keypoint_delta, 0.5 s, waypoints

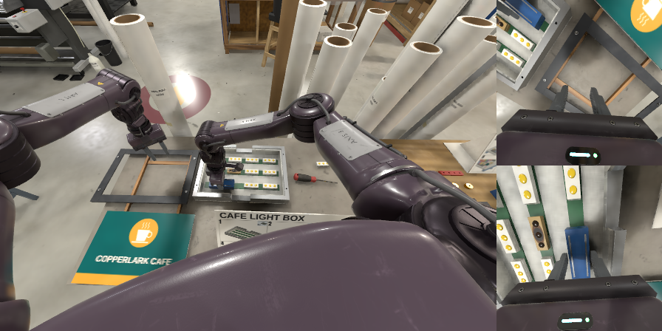R -116 653 330, 0 100 0, -4 0 -100, 44. L -353 539 395, 6 99 -9, -85 0 -52, 42. Base. Head -17 57. Camera 1576, 0 84 54, 100 0 0

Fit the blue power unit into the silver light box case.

R500512500501501504500501495 L500500500500500500500500500 B500500500
